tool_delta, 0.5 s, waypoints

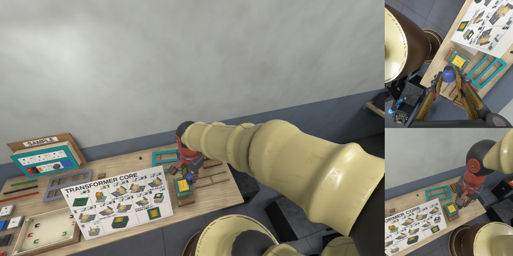R -7 645 295, 0 100 -1, -75 1 66, 31. Base. Camera 1687, 0 75 66, 100 0 0

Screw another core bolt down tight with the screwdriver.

R500500504499500623495 B500500500
